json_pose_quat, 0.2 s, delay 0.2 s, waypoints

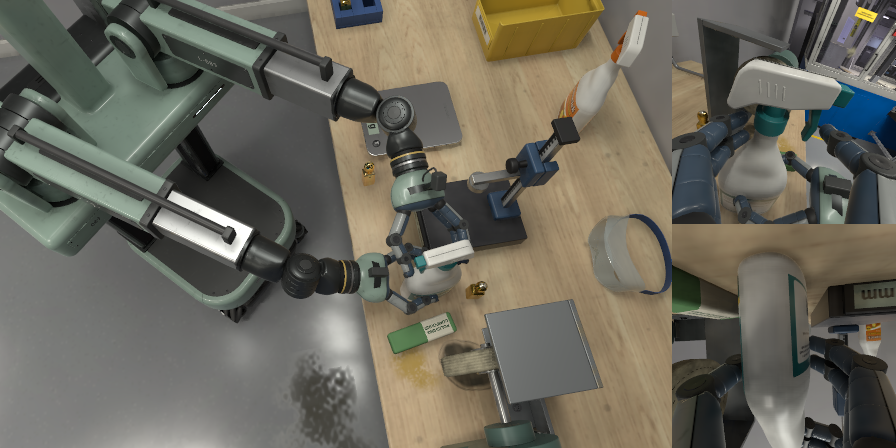R 771 79 981, 73 59 -34, -63 78 0, 52, tips 0 -37 145, 12 32 146, -12 33 146. L 763 73 1106, 73 -63 -25, -59 -77 23, 77, tips 0 48 146, 12 -46 147, -12 -46 147. Camera 762 -163 1814, -22 26 -94, 81 58 -3
{"right": {"position": [0.771, 0.079, 0.981], "rotation": [0.541, -0.272, 0.772, 0.192], "gripper": 0.052, "thumb": [0.000, -0.037, 0.145], "index": [0.012, 0.032, 0.146], "middle": [-0.012, 0.033, 0.146]}, "left": {"position": [0.763, 0.073, 1.106], "rotation": [0.282, 0.769, -0.184, 0.544], "gripper": 0.077, "thumb": [0.000, 0.048, 0.146], "index": [0.012, -0.046, 0.147], "middle": [-0.012, -0.046, 0.147]}}

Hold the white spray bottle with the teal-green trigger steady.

{"right": {"gripper": 0.037, "thumb": [0.000, -0.010, 0.137], "index": [0.012, 0.010, 0.140], "middle": [-0.012, 0.010, 0.140]}, "left": {"position": [0.764, 0.074, 1.106], "gripper": 0.061, "thumb": [0.000, 0.037, 0.146], "index": [0.012, -0.036, 0.147], "middle": [-0.012, -0.036, 0.147]}}
